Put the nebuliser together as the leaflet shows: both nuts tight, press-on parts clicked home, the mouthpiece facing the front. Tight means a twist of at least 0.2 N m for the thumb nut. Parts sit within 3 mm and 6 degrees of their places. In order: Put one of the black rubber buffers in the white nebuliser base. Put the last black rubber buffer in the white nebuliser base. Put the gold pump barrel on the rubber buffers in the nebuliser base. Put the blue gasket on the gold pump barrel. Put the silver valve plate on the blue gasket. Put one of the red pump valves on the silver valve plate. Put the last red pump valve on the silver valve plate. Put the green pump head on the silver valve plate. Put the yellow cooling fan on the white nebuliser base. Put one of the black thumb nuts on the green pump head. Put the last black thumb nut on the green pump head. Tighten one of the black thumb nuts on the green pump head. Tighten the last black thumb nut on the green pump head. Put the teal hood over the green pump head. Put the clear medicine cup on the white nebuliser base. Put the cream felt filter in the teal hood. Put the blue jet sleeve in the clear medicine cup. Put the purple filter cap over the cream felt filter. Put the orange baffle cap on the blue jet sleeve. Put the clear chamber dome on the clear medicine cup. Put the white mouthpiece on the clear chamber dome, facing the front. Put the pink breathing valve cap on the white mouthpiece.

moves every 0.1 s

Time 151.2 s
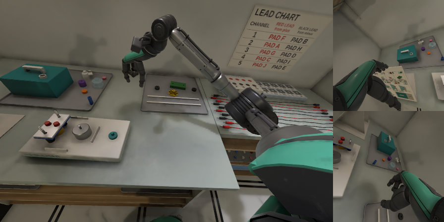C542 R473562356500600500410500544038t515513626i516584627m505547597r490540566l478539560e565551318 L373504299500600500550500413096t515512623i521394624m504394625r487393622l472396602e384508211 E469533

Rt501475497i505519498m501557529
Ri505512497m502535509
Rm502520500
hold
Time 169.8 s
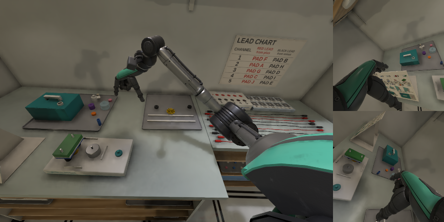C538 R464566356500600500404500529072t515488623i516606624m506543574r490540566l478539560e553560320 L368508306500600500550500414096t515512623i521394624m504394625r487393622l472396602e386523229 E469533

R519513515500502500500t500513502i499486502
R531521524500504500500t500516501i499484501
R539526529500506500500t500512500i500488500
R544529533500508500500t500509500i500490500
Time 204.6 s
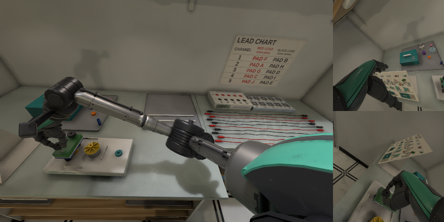C538 R414586309499600499400499499011t515528624i516564625m506544563r490542556l478541551e517568309 L368508306500600500550500414096t515512623i521394624m504394625r487393622l472396602e386523229 E469533

R500500500
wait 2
R500501500
R500502500
R500503500500500501500
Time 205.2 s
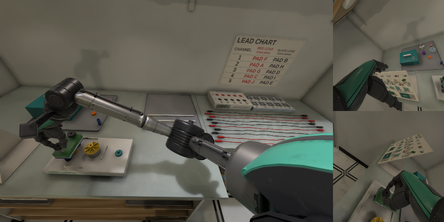C538 R414587309499600499400499500011t515528624i516564625m506544563r490542556l478541551e517568308 L368508306500600500550500414096t515512623i521394624m504394625r487393622l472396602e386523229 E469533

R500503500
R500503500
R500503500
R500503500
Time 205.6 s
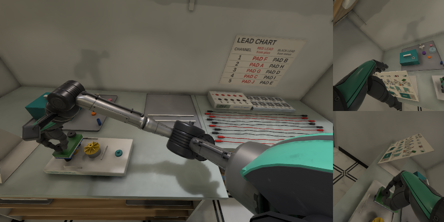C538 R414588309498600499400498500011t515528624i516564625m506544563r490542556l478541551e518569308 L368508306500600500550500414096t515512623i521394624m504394625r487393622l472396602e386523229 E469533

R500502500
R500502500
R500503500
R500503499
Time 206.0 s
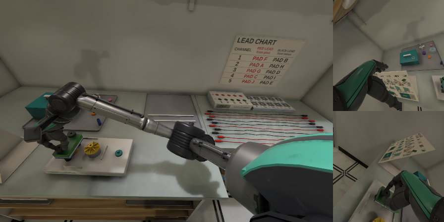C538 R414589309498600499400498500011t515528624i516564625m506544563r490542556l478541551e518569308 L368508306500600500550500414096t515512623i521394624m504394625r487393622l472396602e386523229 E469533

R500503499
R500503499
R500503500
R500503500
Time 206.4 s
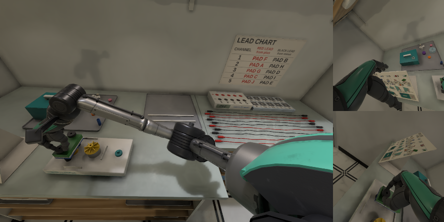C538 R413590309498600499400498500012t515528624i516564625m506544563r490542556l478541551e518570308 L368508306500600500550500414096t515512623i521394624m504394625r487393622l472396602e386523229 E469533

R500504500
R500499500
R500499500
hold
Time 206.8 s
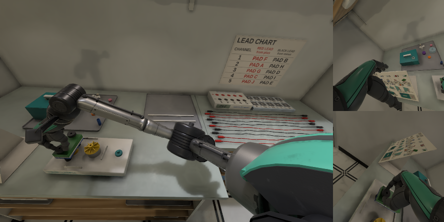C538 R414590309498600499400498500012t515528624i516564625m506544563r490542556l478541551e518570308 L368508306500600500550500414096t515512623i521394624m504394625r487393622l472396602e386523229 E469533

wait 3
Rt501506499i501494499
Rt500501500i500499500
Rt500499500i500501500
Rt500499500i500502500
Rt500498500i500502500
Rt500498500i500503500
Rt500492500i500508500m500499504r500499502l500499502
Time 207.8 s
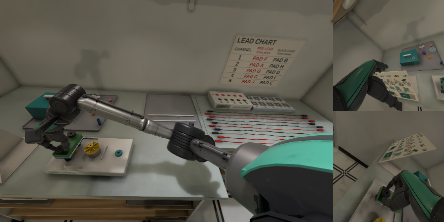C538 R414590309498600499400498500016t515525624i516567625m506544563r490542556l478541551e518570308 L368508306500600500550500414096t515512623i521394624m504394625r487393622l472396602e386523229 E469533

Rt500491500i499510500m500500506r500498506l500499503
Rm500500506
Rm500500506l501499505
Rm500499505r500500502
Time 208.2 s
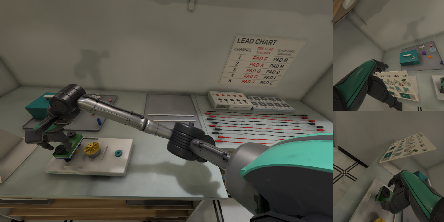C538 R414590309498600499400498500029t515517624i515577625m506544570r490540562l478540555e518570308 L368508306500600500550500414096t515512623i521394624m504394625r487393622l472396602e386523229 E469533

Rr500500502l501499504
R501493500m500500502r500500502
R501479500r500500502
R511468501r500500502l500500501
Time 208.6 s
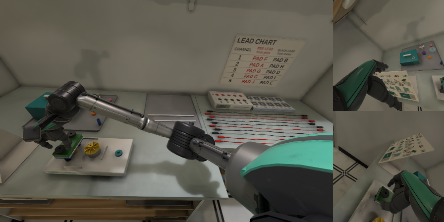C538 R414587309498600499400498500029t515516624i515577625m506543574r490540564l479539559e518569308 L368508306500600500550500414096t515512623i521394624m504394625r487393622l472396602e386523229 E469533

R531464504e519491515
R552471508500500499500e538496519
R564484511e551503516
R568500511
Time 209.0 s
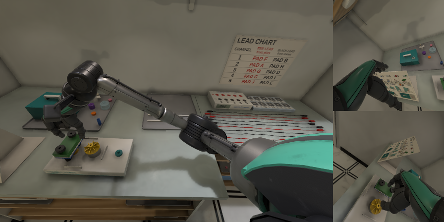C538 R432575312498600500400498500029t515516624i515577625m506543574r490540566l478539560e531567314 L368508306500600500550500414096t515512623i521394624m504394625r487393622l472396602e386522229 E469533

R566516510
R556531508
R540545506
R524548504
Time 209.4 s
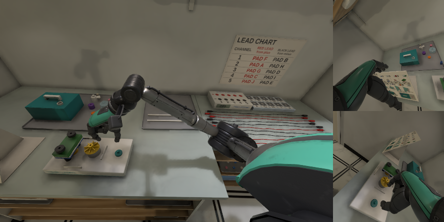C538 R454586315497600499400497500029t515516624i515577625m506543574r490540566l478539560e555574312 L368508306500600500550500414096t515512623i521394624m504394625r487393622l472396602e386522229 E469533

R511539502
R504525501500500499500
R501512500
hold
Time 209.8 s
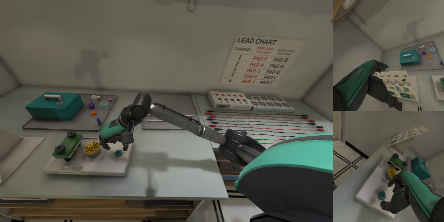C538 R457598316499600499400499500029t515516624i515577625m506543574r490540566l478539560e561577308 L368508306500600500550500414096t515512623i521394624m504394625r487393622l472396602e386522229 E469533

R500500500
R500500500
hold
R500500500
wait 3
Li501500500r500507501l500501500
Li502500500m501500500r500533498l502518507
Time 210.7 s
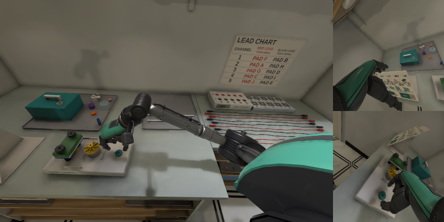C538 R457598316499600499400499500029t515516624i515577625m506543574r490540566l478539560e561577308 L368508306500600500550500414096t515512623i522394624m504394625r488397622l472397603e386522229 E469533

Lm502500500r502561474l505549500
Li502500500r502555453l507563475
Lr504532452l505544455
Lr502506471l503516461
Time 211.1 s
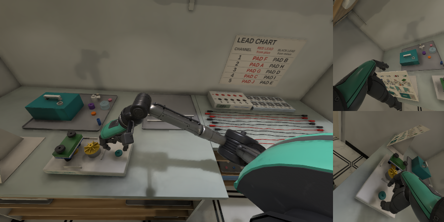C538 R457598316499600499400499500029t515516624i515577625m506543574r490540566l478539560e561577308 L368508306500600500550500414096t515512623i524395624m506394625r490460575l478462573e386522229 E469533

Lr500501491l501501481
Lr500500494l501500493
L504504500t500495501i500508501m500505500l501500495
L511514501500502500500t500490501i500514501m500511500
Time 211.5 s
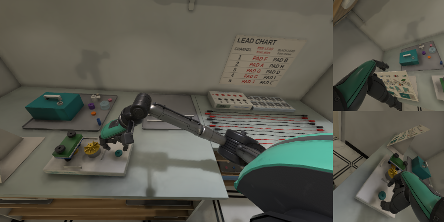C538 R457598316499600499400499500029t515516624i515577625m506543574r490540566l478539560e561577308 L369509306500600500550500414096t515510624i524400625m506396625r490460567l479461560e386523229 E469533

L519526501500504500500t500489501i500514501m500512500
L528538502500507500500t500487500i500511500m500512500
L535547502500509499500t500488500i500511500m500512500
L538551503500511499500t500487500i500511500m500512500
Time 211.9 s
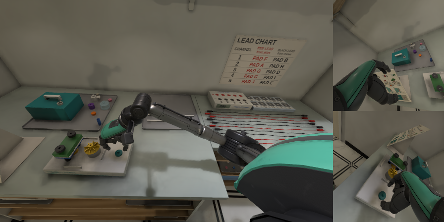C538 R457598316499600499400499500029t515516624i515577625m506543574r490540566l478539560e561577308 L381526307500600500541500409065t515494624i524416626m506412625r490460566l479461559e384535226 E469533

L539551503500513499500t500487500i500511500m500512500
L539551503500514499500t500488500i500505500m500512500
L539551503500515499500i500505500m500505500e501528486
L538551503500515499500t500498500i500504500m500505500e502525486
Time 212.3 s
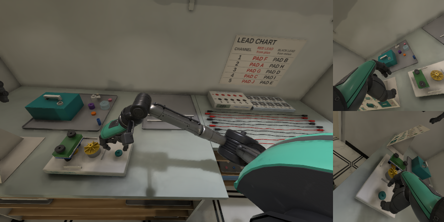C538 R457598316499600499400499500029t515516624i515577625m506543574r490540566l478539560e561577308 L397547308500600500522500402042t515481624i524424626m506424625r490460566l479461559e384548220 E469533

L537552502500514499500t500502500i500501500m501500500
L535554502500513499500t500497499i500503499m500504499
L530554502500511500500t500499500i500501500m500501500
L523552502500509500500t500498500i500502500m500501500
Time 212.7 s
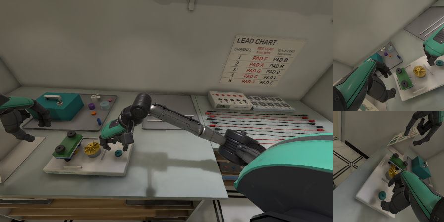C538 R457598316499600499400499500029t515516624i515577625m506543574r490540566l478539560e561577308 L411569310500600500505500400038t515480624i524427625m506427625r490460566l479461559e386558215 E469533

L515545501500507499500t500493499i500504499m500503499r500499498l500500499
L508534500500504499500t500499500i500499500m501500500r500499500l500500501
L503520500i500499500m500499500r500500501
L501510500m500498501l500500501
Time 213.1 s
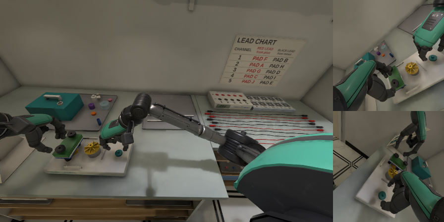C538 R457598316499600499400499500029t515516624i515577625m506543574r490540566l478539560e561577308 L414582310500600500500500400036t515478624i524427625m506427625r490460566l479461560e388564211 E469533

Li500499500
hold
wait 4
R500501500
R500503500
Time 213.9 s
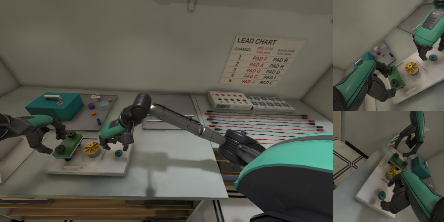C538 R457599316499600499400499500029t515516624i515577625m506543574r490540566l478539560e561577308 L414582310500600500500500400038t515479624i524427625m506426625r490460566l478461560e388565211 E469533

R500505500 L500500500500501500500
R500505500
R500505500
R500504500
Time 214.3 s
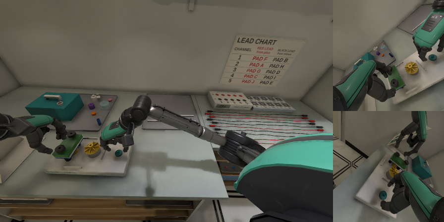C538 R457601316499600499400499500029t515516624i515577625m506543574r490540566l478539560e561578308 L414582310500600500499500400038t515479624i524427625m506426625r490460566l478461560e388565211 E469533

R500504500500499500500
R500504500
R500505500
R500505500
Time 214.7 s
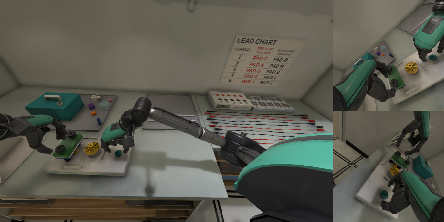C538 R457603316499600499400499499029t515516624i515577625m506543574r490540566l478539560e561578307 L414582310500600500499500400038t515479624i524427625m506426625r490460566l478461560e388565211 E469533

R500505500
R500505500
R501506500
R501506500
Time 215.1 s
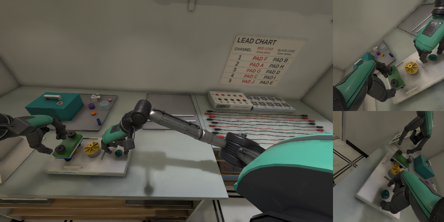C538 R457605316499600499400499499029t515516624i515577625m506543574r490540566l478539560e562579307 L414582310500600500499500400038t515479624i524427625m506426625r490460566l478461560e388565211 E469533

R500500500
hold
hold
hold
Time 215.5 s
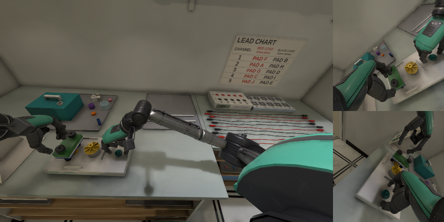C538 R457605316499600499400499499029t515516624i515577625m506543574r490540566l478539560e562579307 L414582310500600500499500400038t515479624i524427625m506426625r490460566l478461560e388565211 E469533

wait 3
R500502500
R500504500
R501506500
R501507501
R501508501
